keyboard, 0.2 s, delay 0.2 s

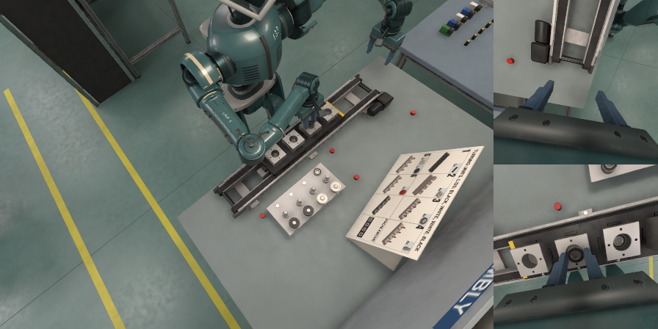R 134 930 556, 11 98 -14, -78 0 -63, 31. L 424 872 810, 0 100 0, -63 0 78, 80. Base. Camera 1943, -12 92 38, 99 13 0

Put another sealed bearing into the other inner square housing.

R> d1 f1 s1 x12
